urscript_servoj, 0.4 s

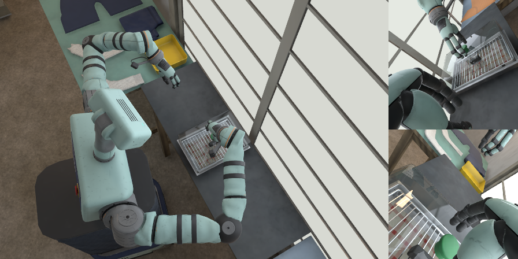R joints 97 43 -62 97 -94 75 129, 489 40 108, 2 3 -100, -19 98 3, 64, tips 13 1 105, 18 77 106, 3 78 106. L joints 4 81 43 135 134 -85 19, 384 283 169, 9 -11 -99, -63 76 -15, 22, tips 13 -22 104, 18 -56 105, 3 -57 105. Torso joints 130. Base. Camera 270 -467 1308, 12 42 -90, 96 -28 -1
servoj([1.6936, 0.7547, -1.0820, 1.6931, -1.6492, 1.3136, 2.2479]) # right
rq_move(52) # right
set_thumb([0.013, 0.001, 0.105]) # right
set_index([0.018, 0.077, 0.106]) # right
set_middle([0.003, 0.078, 0.106]) # right
servoj([0.0628, 1.4100, 0.7430, 2.3489, 2.3330, -1.4904, 0.3352]) # left
rq_move(186) # left
set_thumb([0.013, -0.022, 0.104]) # left
set_index([0.018, -0.056, 0.105]) # left
set_middle([0.003, -0.057, 0.105]) # left
set_torso([0.130])
set_base([0.000, 0.000, 0.0000])

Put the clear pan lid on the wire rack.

servoj([1.7299, 0.7638, -1.0653, 1.6824, -1.6276, 1.3496, 2.2419]) # right
rq_move(53) # right
set_index([0.018, 0.078, 0.106]) # right
set_middle([0.003, 0.077, 0.106]) # right
rq_move(185) # left
set_index([0.017, -0.057, 0.105]) # left
